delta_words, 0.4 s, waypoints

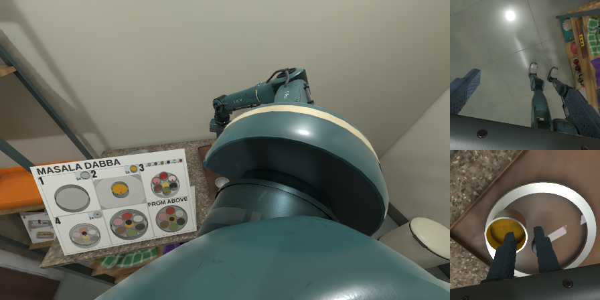R -13 518 615, 0 100 0, 98 0 -20, 24. L -508 176 -218, 0 100 0, 41 0 91, 110. Base. Head -66 43. Camera 1440, 0 68 73, 100 0 0

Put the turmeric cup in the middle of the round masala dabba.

R right 1 down 19 tipaway 0 E501500
